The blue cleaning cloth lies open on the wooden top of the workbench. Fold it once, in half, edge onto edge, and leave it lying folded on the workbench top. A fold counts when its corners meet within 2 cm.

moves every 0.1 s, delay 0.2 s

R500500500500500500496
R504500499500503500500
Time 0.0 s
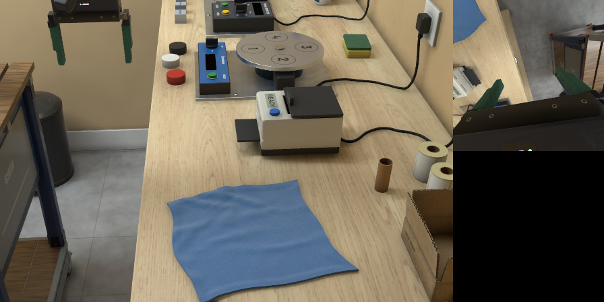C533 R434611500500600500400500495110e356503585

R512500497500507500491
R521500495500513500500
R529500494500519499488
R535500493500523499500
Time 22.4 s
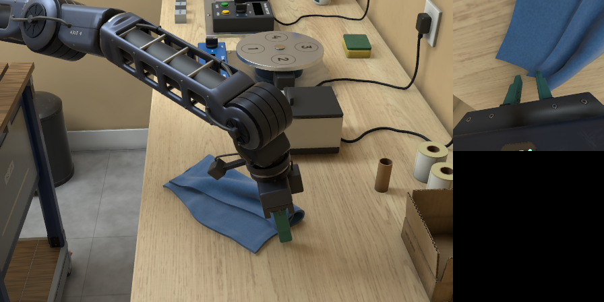C533 R518663441521598501495500600028e412604525

R500501504
R499501504500500500495
R499502505
R499502504
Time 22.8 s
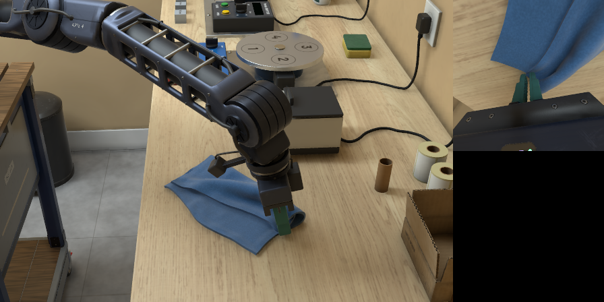C533 R518663443522598501495500600002e413601527

R500501503
R500501502
hold
hold
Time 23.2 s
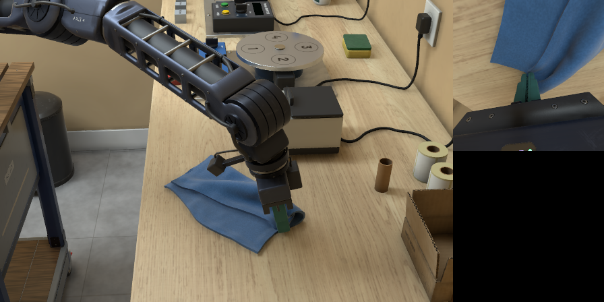C533 R518663444522598501495500600002e414598529

hold
R498492499499503502500
R495483497498507504500
R490475492497510507500
R485471486496512508500
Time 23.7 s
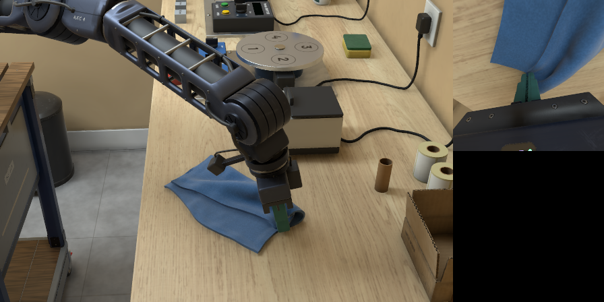C533 R517663444522598501495500600002e414598530

R481476482496513508500
R480481481497512508500
R485489486498509506500
hold
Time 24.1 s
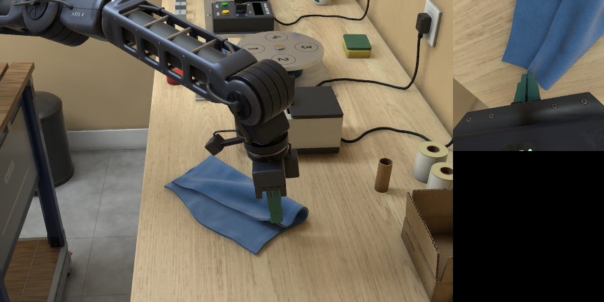C533 R513654440513599495509504600002e413598527

hold
R499500499
hold
hold
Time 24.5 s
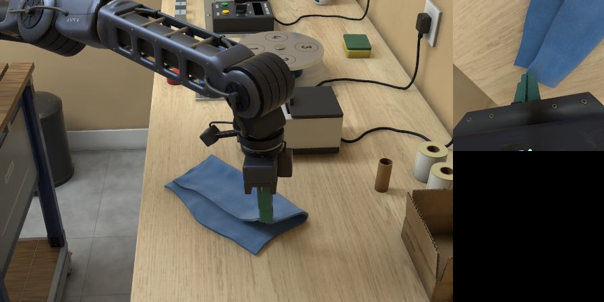C533 R509652437508599493515506599002e411601525

hold
R496504493500502499500
R491510486500503499500
R489514483500504499500
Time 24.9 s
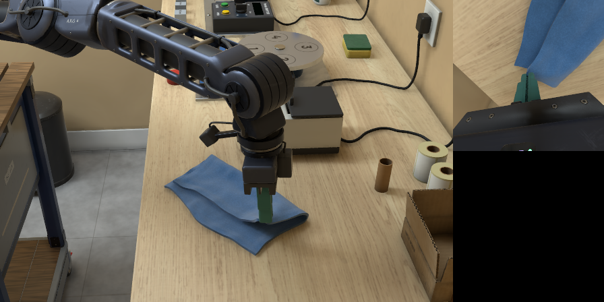C533 R509652437508599493515506599002e411601524

R491516485500504499500
R494514491
R497511495500501500511
hold
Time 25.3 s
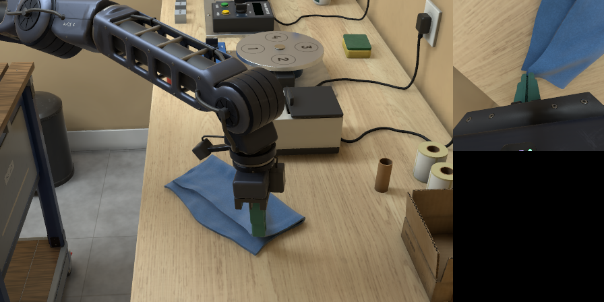C533 R506656433509599493519505598002e410602523

R500503499500500500500
hold
hold
hold
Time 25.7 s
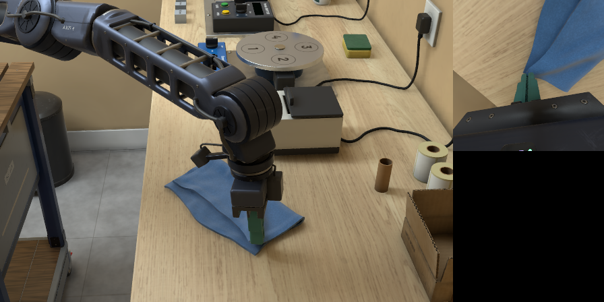C533 R506659432509599493519505598013e410603523

R500499499500500500515
R499497496
R498496493
R498496494
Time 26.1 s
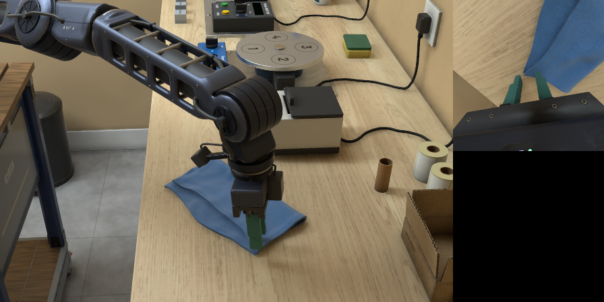C533 R506658431509599493519505598028e410603522

hold
hold
hold
hold
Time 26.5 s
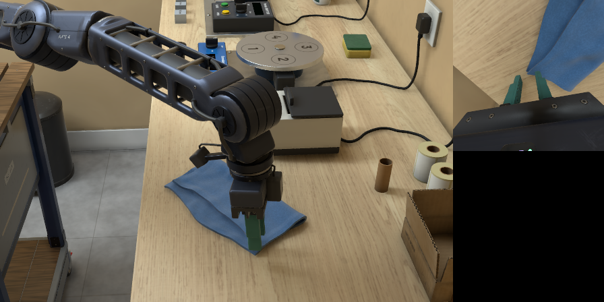C533 R505657430509599493519505598028e408607519

R496492504501505500500
R491484510501511500500
R485478519501516501500
R479478526502520501500
R474480530502522501500
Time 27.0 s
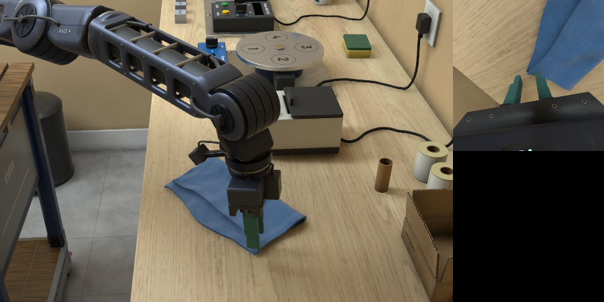C533 R504655431509599493526504597028e411596526

R472483533502523501500e507440555
R471487535502523501500
R470490535502523501500
R470493535502523501500
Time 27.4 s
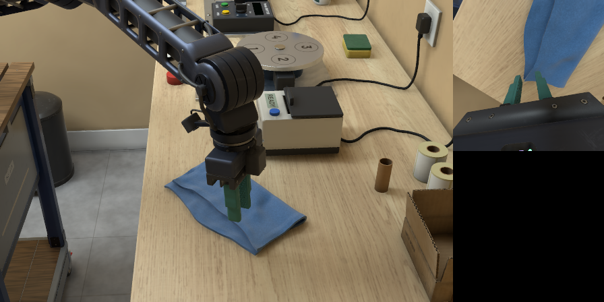C533 R497649441506600494548503588028e414575543

R470496535502522501500
R471499536503522501500
R470500536503523501500
R470503536503523502500
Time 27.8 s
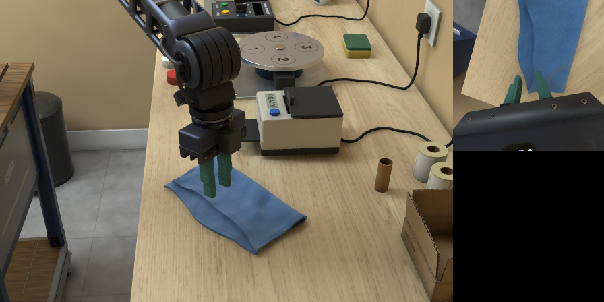C533 R487647453504600495569501573028e414562558

R471506536502523502500
R471509534502523502500e499483537
R472513534502523501500
R474519531502523501500
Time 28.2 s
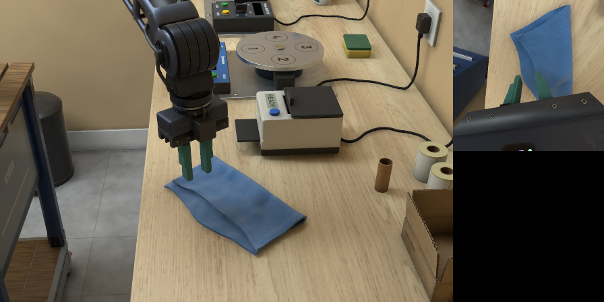C533 R478648465502600497585500553028e413554570

R477524528502522501500
R483526520502519501500
R490524513502515501500
R495516506
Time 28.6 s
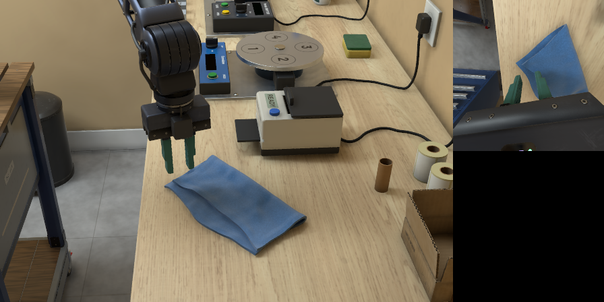C533 R470654475501600498596500530028e414551579

hold
R499503500500502500500
R500501500
hold
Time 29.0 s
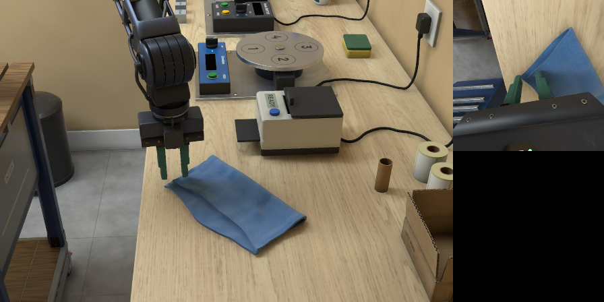C533 R469659477500600500598500520028e415553580

hold
R500500499
R500502497
R500503495
R500505496
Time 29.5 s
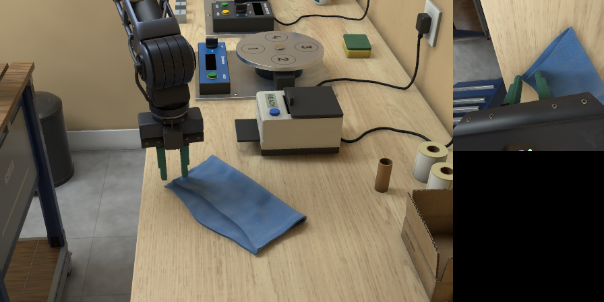C533 R469660477500600500598500519028e415553580

R500506498
R500507499
R500507500
R500507500
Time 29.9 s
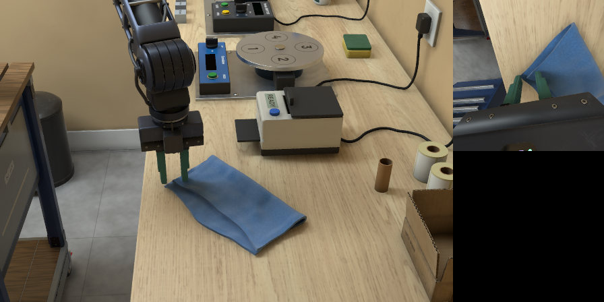C533 R469661476500600500598500519028e415554579

R500508500
R500508500
R500508500
R500499500
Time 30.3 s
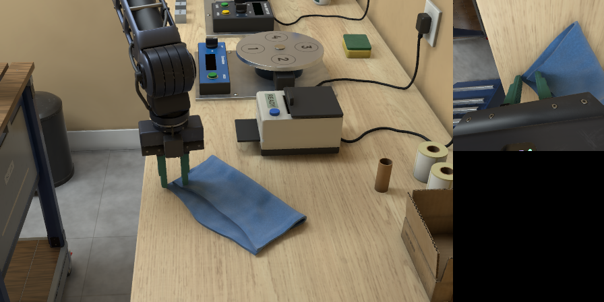C533 R469663476500600500598500519028e416555578

hold
hold
hold
hold
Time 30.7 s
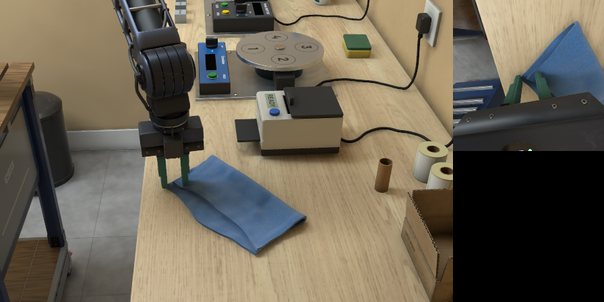C533 R469663476500600500598500519028e416555578

hold
R500501500
R500502500500500500492
R501502501
R503501501500500500490
R504501501500500500491
R505501501500500500491
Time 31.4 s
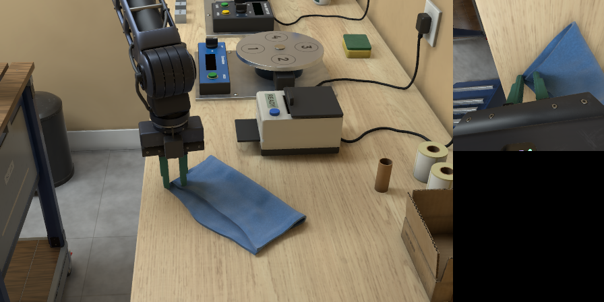C533 R469663476500600500598500519018e416555578

R504501501
R505501501500500500495
R505501501
R505502501
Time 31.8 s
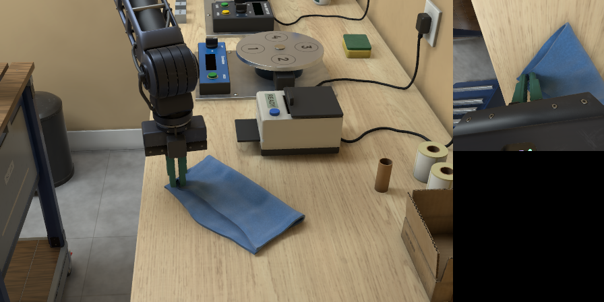C533 R471663476501600500598500519003e416555578

hold
hold
hold
hold
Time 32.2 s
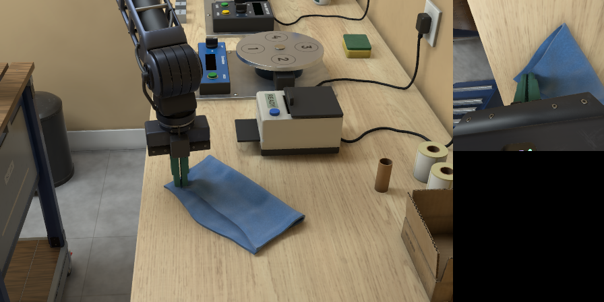C533 R472663476500600500598500519003e416556578

R500490500
R498478499
R495471498
R492472496
R489485495
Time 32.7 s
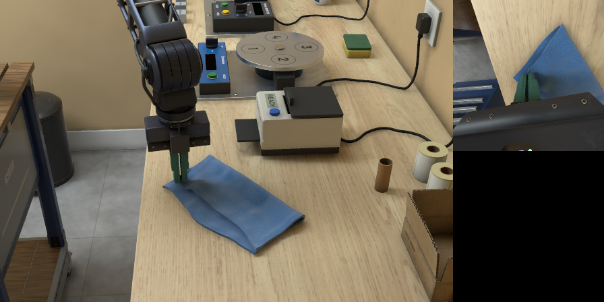C533 R471658476500600500598500519003e415553578

R489500494
R491511496
R496515498
hold
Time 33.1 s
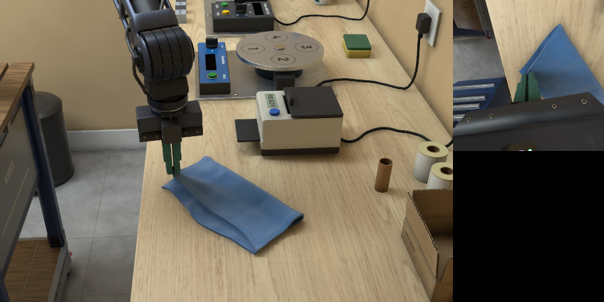C533 R468655475501600500598500519003e413551578

R500507500
hold
hold
hold
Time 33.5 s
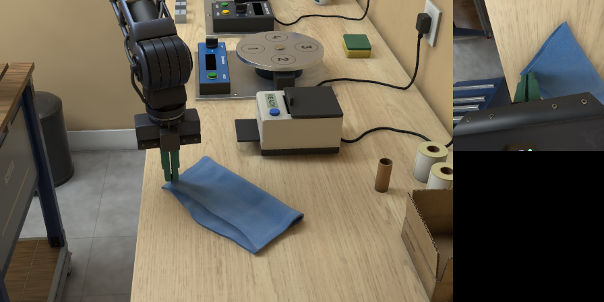C533 R468659475500600500598500519003e414552578

hold
R499498499500500500510
R498497498500500500525
R494495498
R492492498
R492482499
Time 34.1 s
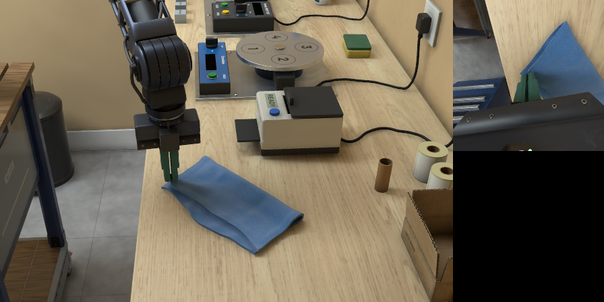C533 R467659474500600500598500519012e414552577

R495470500500500500540
R496454502500500500540e488482509
R494443505500500500540
R489437510500500500540
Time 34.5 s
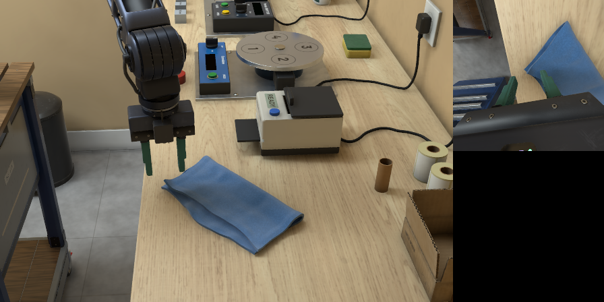C533 R465652474501600500598499519059e412549578

R485437516501500500522
R481447519
R480460519
R485476514500500501500
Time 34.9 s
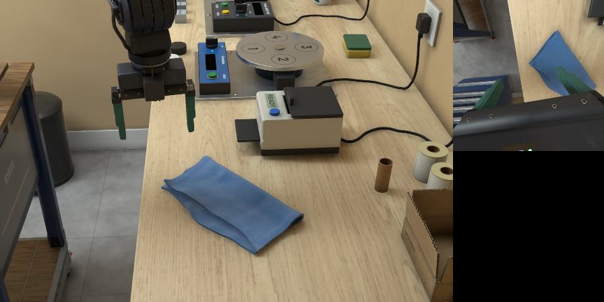C533 R461631478501600500598499519110e404537584

R491488508
hold
hold
hold
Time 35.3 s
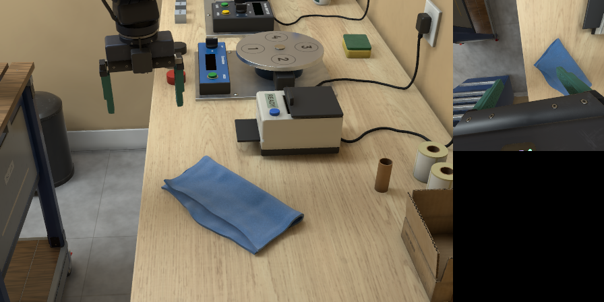C533 R457625482500600500598500519110e400532588

hold
R508512494500500500469
R517525488500500500460
R524543483500500500460
R526554483500500500460
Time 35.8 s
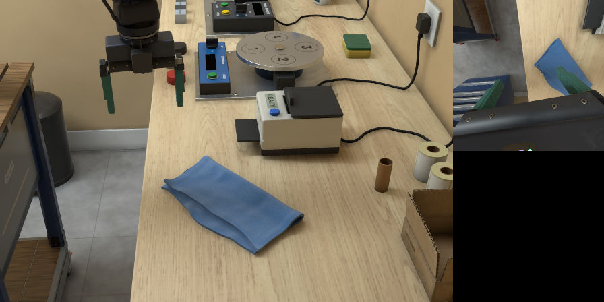C533 R458626481500600500598500519110e400533588

R522564485500500500460e529540482
R517567489500500500460e527538485
R510560493500500499460e521531489
R505547497500500499460
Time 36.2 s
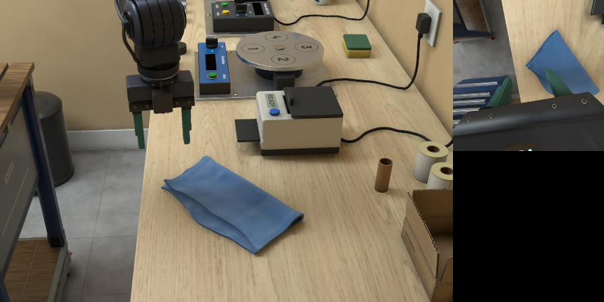C533 R466644476500600500598500519070e408544581

R502529499500500499460
R500514499499500500462
hold
R500501500500500500500
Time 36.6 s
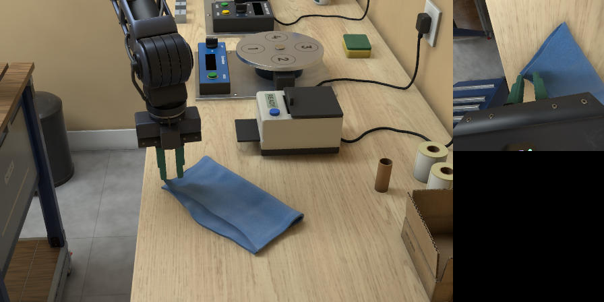C533 R468658475500600500598500519010e414552578

hold
hold
hold
hold
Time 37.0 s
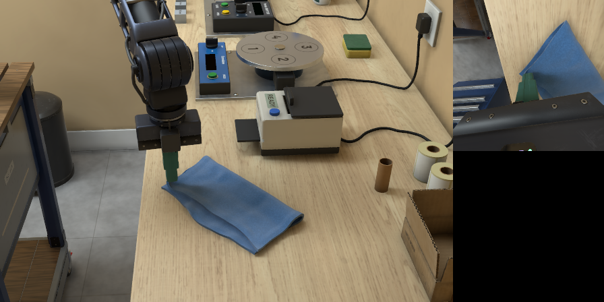C533 R468659474500600500598500519000e414553578

R499501500
R498503500
R496504499
R495505499
R495505498
R495506499
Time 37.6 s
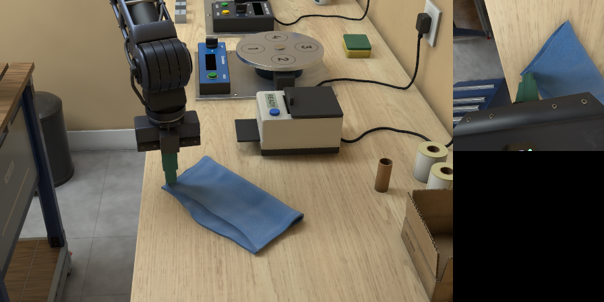C533 R467660474500600500598500519000e414553577

R497506499
R498507500
R499507500
R500507500
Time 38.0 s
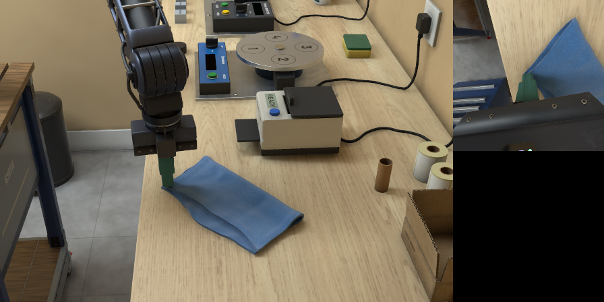C533 R466662474500600500598500519000e414553577

R500507500
R500508500
R500499500
hold
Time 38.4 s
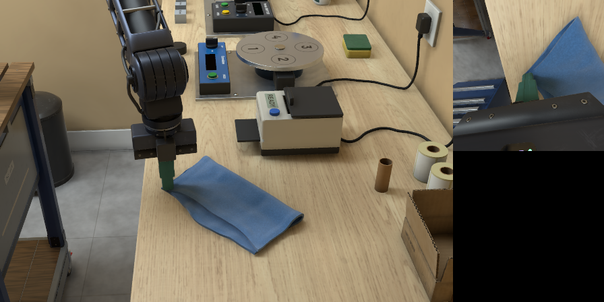C533 R466664474500600500598500519000e415554577

hold
hold
hold
hold
R500501500
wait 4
R500500500
R500494500
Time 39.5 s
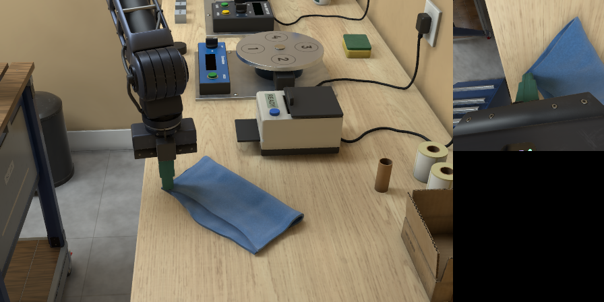C533 R466663474500600500598500519000e415554577

R500486500
R500474500
R500467500
R500473500
R499484500
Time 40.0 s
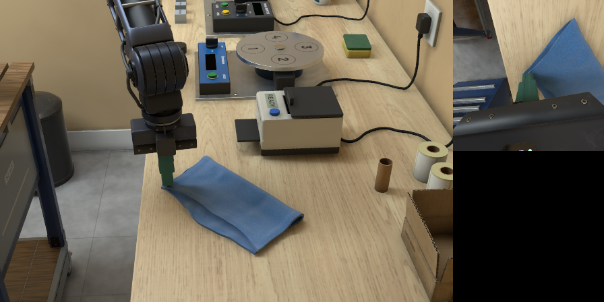C533 R466658474500600500598500519000e413551577

R499494500
hold
hold
R499487500500500500540
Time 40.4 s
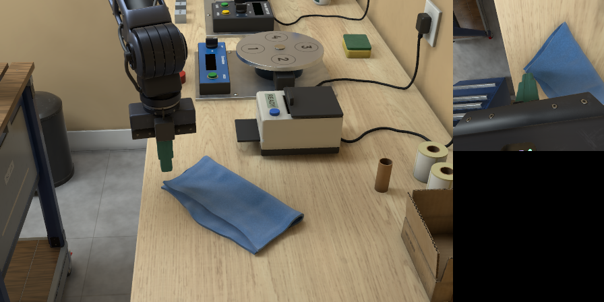C533 R466653474500600500598500519000e412549578

R498474502500500500540
R494457506500500500540
R489448512500500500540
R482444520500500500540e476466524
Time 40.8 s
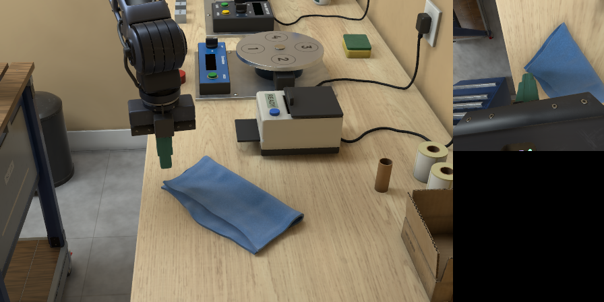C533 R465648474500600500598500519000e410546579

R477447525500500500540
R475456526500500500540
R477466524500500500540
R484479516
